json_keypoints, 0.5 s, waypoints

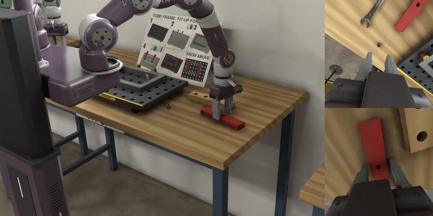R 436 -400 889, -1 1 -100, 98 -18 -2, 53. L 340 416 1031, 0 1 -100, 50 -87 -1, 33. Base. Camera -758 -1143 1603, 68 59 -44, 63 -77 -5
{"right": {"points": [437.4, -401.8, 1009.2, 400.0, -393.9, 889.8, 471.5, -407.1, 888.7]}, "left": {"points": [340.4, 415.2, 1150.6, 353.5, 393.1, 1030.5, 327.3, 438.9, 1030.8]}, "base": [0.0, 0.0, 0.000]}

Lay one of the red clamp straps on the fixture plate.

{"right": {"points": [436.3, -402.1, 1003.2, 419.0, -398.0, 883.4, 451.3, -404.0, 883.1]}, "left": {"points": [340.5, 416.0, 1150.7, 353.2, 393.2, 1030.6, 326.8, 438.9, 1030.8]}, "base": [-0.5, 0.8, 0.000]}
